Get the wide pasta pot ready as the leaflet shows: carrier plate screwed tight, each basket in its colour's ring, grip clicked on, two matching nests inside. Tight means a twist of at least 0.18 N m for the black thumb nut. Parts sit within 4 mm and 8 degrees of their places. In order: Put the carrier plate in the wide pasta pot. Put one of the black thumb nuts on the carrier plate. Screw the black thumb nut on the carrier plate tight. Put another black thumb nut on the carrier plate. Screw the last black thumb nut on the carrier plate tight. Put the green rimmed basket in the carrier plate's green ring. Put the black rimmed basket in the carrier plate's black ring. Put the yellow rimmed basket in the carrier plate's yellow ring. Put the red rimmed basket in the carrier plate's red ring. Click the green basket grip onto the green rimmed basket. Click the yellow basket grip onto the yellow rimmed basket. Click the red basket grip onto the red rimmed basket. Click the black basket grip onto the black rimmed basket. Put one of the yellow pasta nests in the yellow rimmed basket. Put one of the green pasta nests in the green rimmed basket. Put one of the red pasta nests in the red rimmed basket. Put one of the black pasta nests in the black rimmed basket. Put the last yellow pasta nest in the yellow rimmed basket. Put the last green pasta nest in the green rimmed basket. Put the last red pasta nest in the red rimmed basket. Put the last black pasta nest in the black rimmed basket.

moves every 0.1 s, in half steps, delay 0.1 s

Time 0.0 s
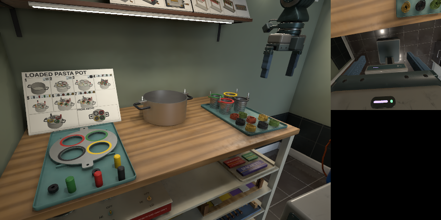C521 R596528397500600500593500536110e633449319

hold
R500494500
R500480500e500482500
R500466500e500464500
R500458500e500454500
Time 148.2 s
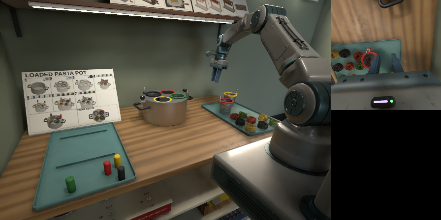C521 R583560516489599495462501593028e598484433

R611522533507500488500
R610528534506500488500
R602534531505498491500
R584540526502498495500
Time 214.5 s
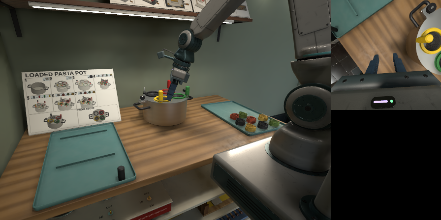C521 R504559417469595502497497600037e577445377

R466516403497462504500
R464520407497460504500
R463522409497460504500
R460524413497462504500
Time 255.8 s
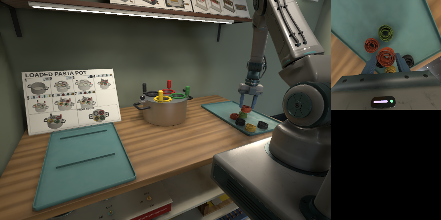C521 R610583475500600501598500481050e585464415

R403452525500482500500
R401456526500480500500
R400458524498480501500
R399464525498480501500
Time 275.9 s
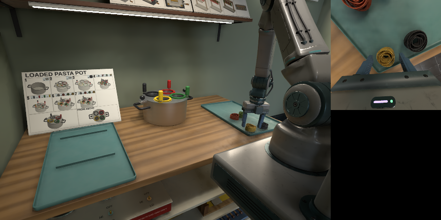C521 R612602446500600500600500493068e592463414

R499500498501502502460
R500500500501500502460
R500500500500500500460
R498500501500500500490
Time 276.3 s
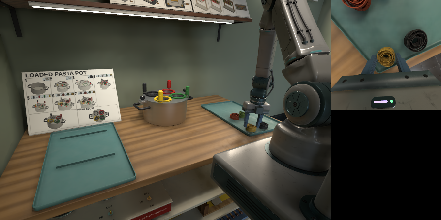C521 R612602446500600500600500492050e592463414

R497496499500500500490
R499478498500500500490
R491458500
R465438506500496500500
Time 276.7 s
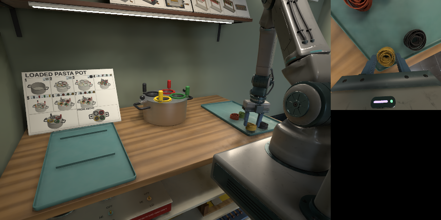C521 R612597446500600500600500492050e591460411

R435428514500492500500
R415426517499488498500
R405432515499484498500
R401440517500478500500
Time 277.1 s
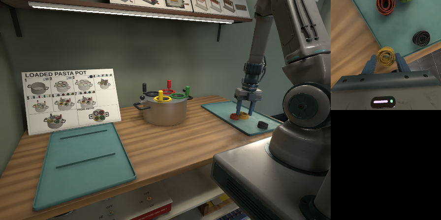C521 R595583449500600500600500500050e580453398

R400446519501476502500
R398450518500476500500e467490465
R395450518500476500500e467494469
R393452518500476500500e471498476
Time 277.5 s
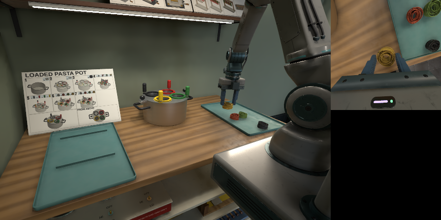C521 R574572452500600501598500518050e574450389

R393456518498476501500e474502484
R393460518498476501500e471506492
R392462519501476502500e469510495
R390464520501476502500
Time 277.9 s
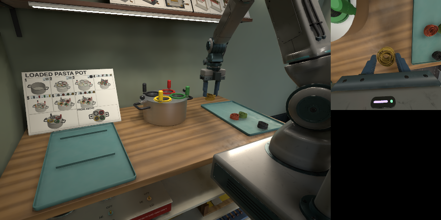C521 R552563456500600500594500535050e568452387

R388466521501476502500
R388470521500476500500
R388474521500476500500
R388482521500476500500
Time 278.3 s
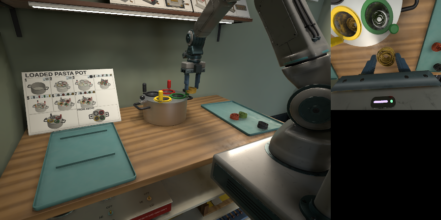C521 R529556460500600500587500550050e560456389

R388490521501476502500
R387504519501478502500
R393518518501484502500
R418540513500490500500
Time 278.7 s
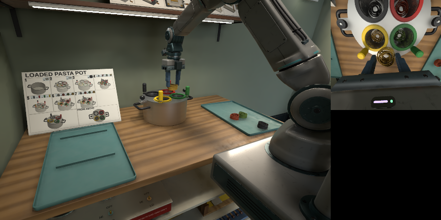C521 R505557464500600500578500563050e549465395

R449554509500494500500
R478550504
R495532503
R501516502
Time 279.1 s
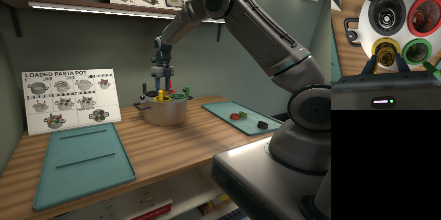C521 R498566466500600500576500565050e543472398

hold
hold
hold
R502502499
R501506497
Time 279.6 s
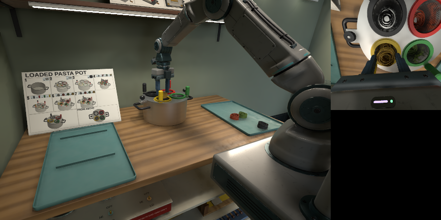C521 R498567466500600500576500565050e543472398

R499514498
R499518498
R500518500
R502516499
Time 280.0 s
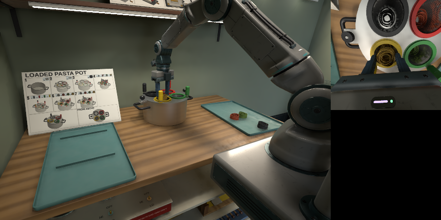C521 R498570465500600500576500565050e543473399

R502512499
R500508500
hold
hold
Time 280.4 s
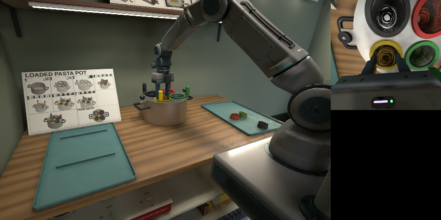C521 R498572465500600500576500565050e542474399

R500500500
hold
R500500500500500500514
R500500500500500500510
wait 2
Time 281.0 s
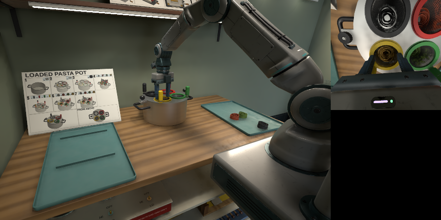C521 R498572465500600500576500565060e542474399

hold
R503496501
R503492501
R502486499
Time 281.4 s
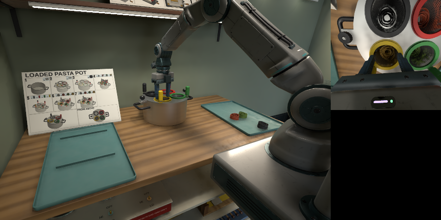C521 R498571465500600500576500565060e542474399

R500484500
hold
R500496500
hold
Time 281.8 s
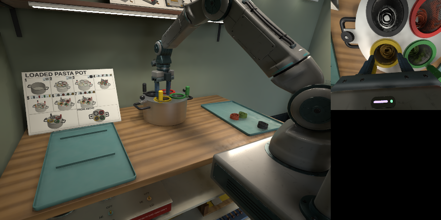C521 R498569465500600500576500565060e543473399

hold
R500500500500500500460
R500500500500500500460
R500500500500500500460
R500500500500500500480
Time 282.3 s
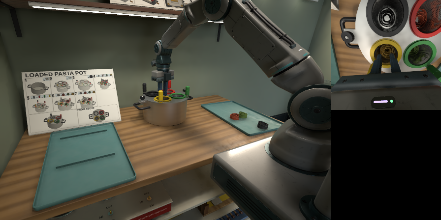C521 R498569465500600500576500565007e543473399

hold
hold
R503506501
R505518502
R505530502
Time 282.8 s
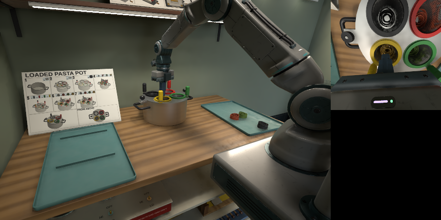C521 R499570465500600500576500565000e543473399

R503536501
R500534500
R500524500
R500514500
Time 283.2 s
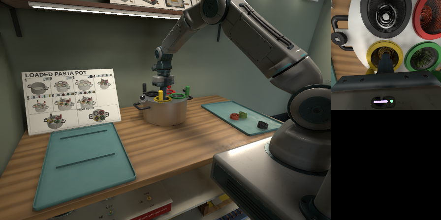C521 R499577466500600500576500565000e541476401

R500510500
R499508498
R496504497
R494502496
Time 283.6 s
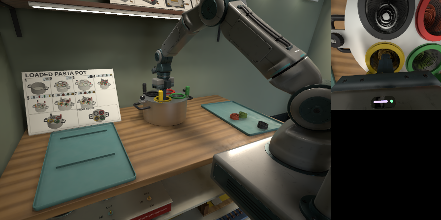C521 R499579466500600500576500565000e541476401

R494502496
hold
hold
R499500498
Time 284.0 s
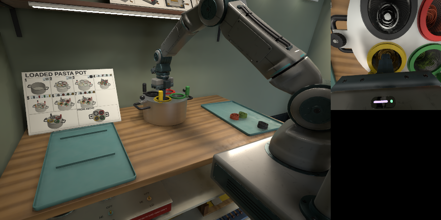C521 R498579465500600500576500565000e541476401

R499492498e497498493
R499478498
R500462500
R503458501
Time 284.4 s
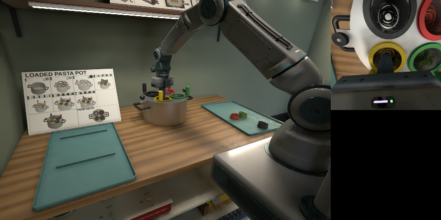C521 R498575465500600500576500565000e541475399

R503464501
R501476502
hold
R500498500
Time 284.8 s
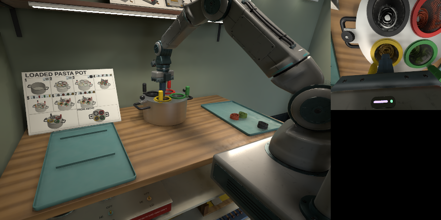C521 R498569465500600500576500565000e542473398

hold
hold
hold
R504482500
R512460501500502500521
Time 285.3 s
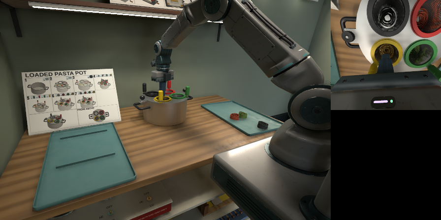C521 R498569465500600500576500565000e543472398

R537442507500506500500
R566438512500510500532
R590446516500516500500
R604460516500522500520
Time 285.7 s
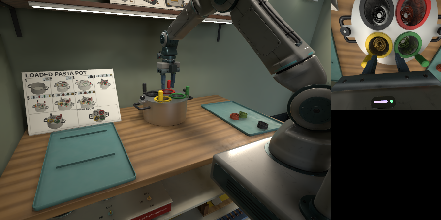C521 R510557467500600501581500559047e551465396

R609476518500528500500
R610488520500530500500
R610496520500532500500
R609500518500532500500e531484500
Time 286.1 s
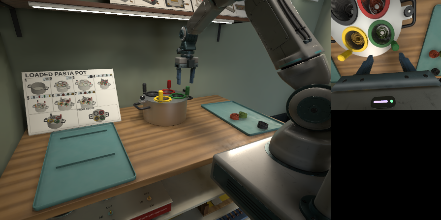C521 R533553471499600501591500541068e560459395

R612504519500532500500e527490505
R612508519499530498500
R612512519499530498500
R610516520500532500500
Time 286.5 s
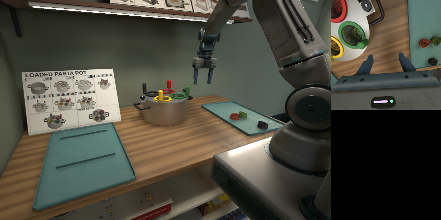C521 R556555475500600501598500520068e566457396

R607520519500532500500
R609526518500532500500
R607528519500532500500
R604532518500530500500
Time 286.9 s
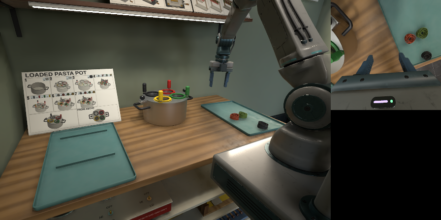C521 R578560479500600501600501496068e572458402

R602536517500530500500
R602540517499532498500
R602546517500532500500
R599554516500530500500
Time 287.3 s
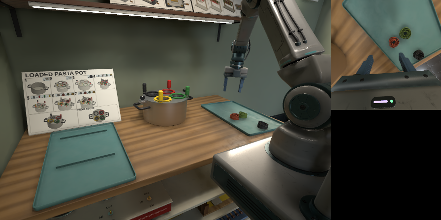C521 R599568483500600500597500474068e578463411

R590564516502526499500e524540555
R579570515502520499500
R556570511502512499500
R537564507500508500500
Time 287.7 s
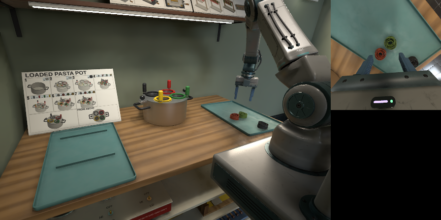C521 R616582486500600501592500460068e584471422

R517548503
R505530502
R502512499
hold
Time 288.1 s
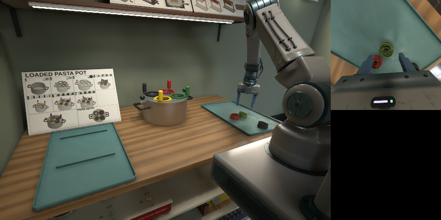C521 R618589486500600500591500459068e585475426

hold
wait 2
R500512500
R501526502
R503538501
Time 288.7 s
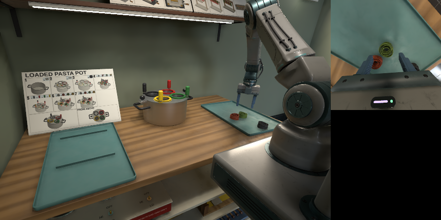C521 R618591486500600500591500459068e585476427

R503540501
R502536499
R500528500
R500520500
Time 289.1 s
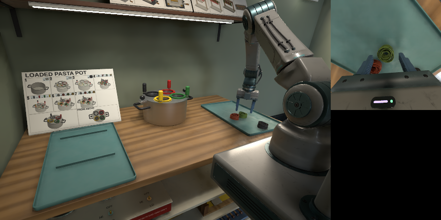C521 R619599486500600500591500459068e586480430

R500516500
hold
R500502500
hold
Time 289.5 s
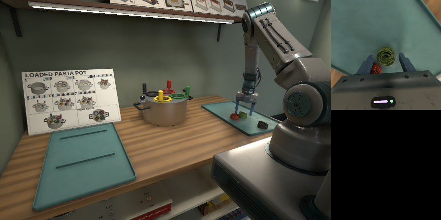C521 R619601486500600501591500459068e587482431

hold
R498500501500500500460
R498500501500500500460
R499500498500500500460
R500500500500500500490
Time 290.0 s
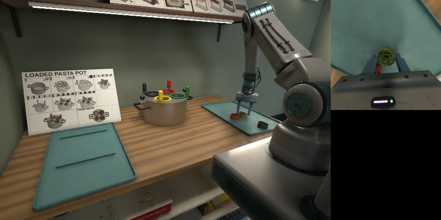C521 R618601487500600501591500459049e587481431

R500488500500500500490
R497470499500500500490
R481446498500498500500
R456426497500494500500
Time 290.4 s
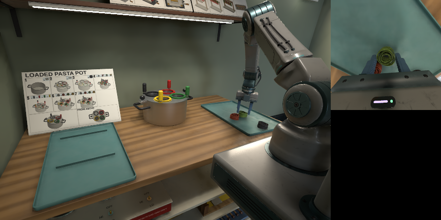C521 R618597486500600501591500459049e585478428

R431418496499488498500
R417422494499482498500e453458449
R412428494500476500500e456462450
R409430495498472501500
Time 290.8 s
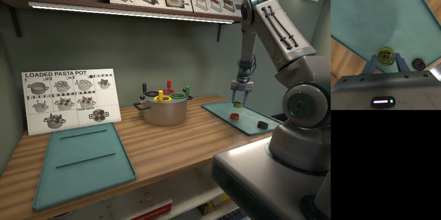C521 R603581485500600501595500468049e577469418

R408432494498472501500
R405436493500472500500
R403440493500472500500
R400442495500472500500
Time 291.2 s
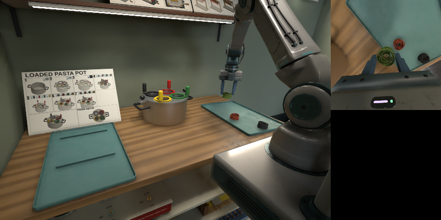C521 R584567484500600501599500488049e571462408

R399446493500472500500
R397448494500472500500
R396450492498472501500
R395454493498472501500
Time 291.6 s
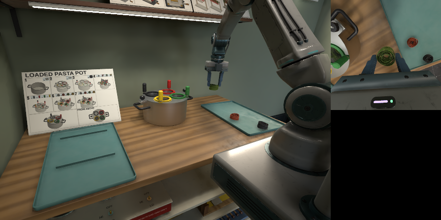C521 R563556483500600501600500508049e566460402

R393460494501472502500
R390466493501470502500
R390476493500472500500
R388490494500474500500e454526502
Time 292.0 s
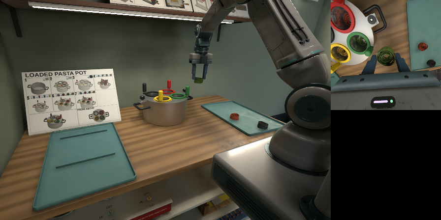C521 R540548481500600501596500529049e560461400

R397518494500478500500
R415552494500484500500
R443574497500490500500
R472578498
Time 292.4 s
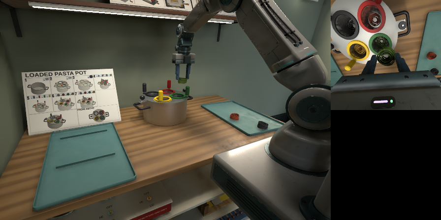C521 R521554480500600500591500542049e551469402

R495566498
R504544500501500502500
R503524501
hold
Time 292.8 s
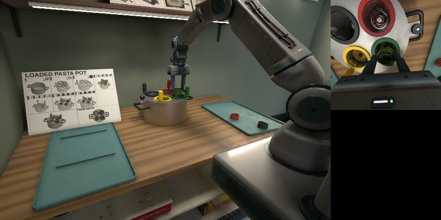C521 R519566480500600501590500543049e549472405

hold
hold
hold
R500504500
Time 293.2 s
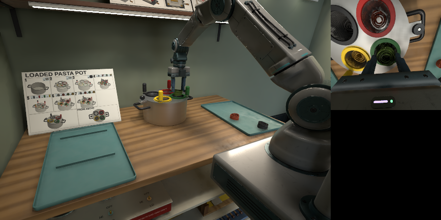C521 R519567480500600501590500543049e549472405

R497508499
R497514499
R498516501
R500518500
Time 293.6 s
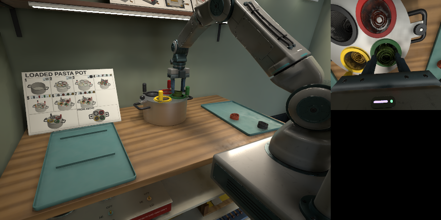C521 R519569480500600501590500543049e549473405

R502516499
R502512499
R500508500
hold
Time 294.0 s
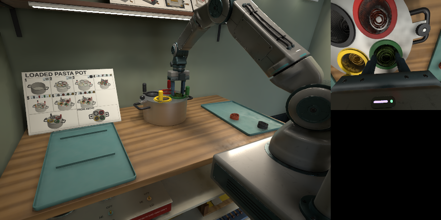C521 R519572480500600501590500543049e548474406

hold
hold
R502500499500500500514
R500500500500500500511
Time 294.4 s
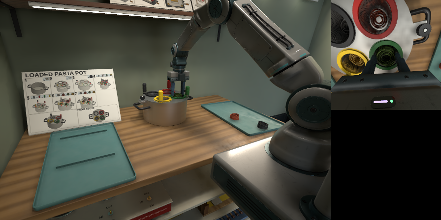C521 R519572479500600501590500543063e548474406

R500500500
hold
R500498500
R500494500
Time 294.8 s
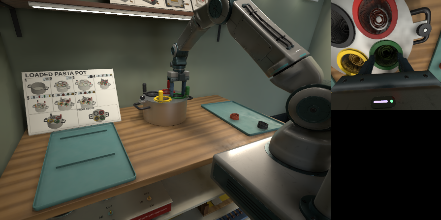C521 R519572479500600501590500543060e548474406

R500490500
R500486500
R500488500
R500492500
